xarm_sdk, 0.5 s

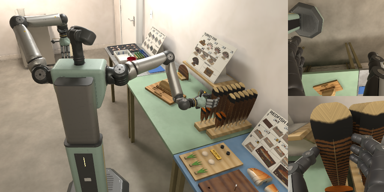R 106 -870 248, 34 -94 -2, -94 -34 0, 61, tips 0 -43 145, 23 37 146, 0 36 147, -23 35 146. L 479 199 405, 0 0 -100, 99 16 0, 126, tips 0 76 145, 23 -74 147, 0 -74 147, -23 -74 147. Base. Camera -1206 -347 1120, 84 -3 -54, -2 -100 1
right.set_servo_cartesian([105.8, -869.5, 247.9, -179.8, -88.7, -70.4])
right.set_gripper_position(409)
right.move_thumb(0.0, -42.6, 144.8)
right.move_index(23.0, 37.2, 146.3)
right.move_middle(0.0, 35.9, 146.5)
right.move_ring(-23.0, 34.6, 146.4)
left.set_servo_cartesian([478.6, 199.4, 404.6, -179.7, 0.1, 99.1])
left.set_gripper_position(850)
left.move_thumb(0.0, 75.8, 144.9)
left.move_index(23.0, -74.1, 146.5)
left.move_middle(0.0, -74.1, 146.5)
left.move_ring(-23.0, -74.1, 146.5)
base.move(0.0, 0.0, 0.0)

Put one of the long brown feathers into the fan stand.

right.set_servo_cartesian([106.0, -869.7, 272.9, -180.3, -88.7, -69.9])
right.set_gripper_position(308)
right.move_thumb(0.0, -29.2, 143.0)
right.move_index(23.0, 28.8, 145.3)
right.move_middle(0.0, 27.0, 145.5)
right.move_ring(-23.0, 26.8, 145.4)
left.set_servo_cartesian([478.6, 199.5, 404.6, -179.7, 0.2, 99.1])
base.move(0.2, -0.1, 0.0)
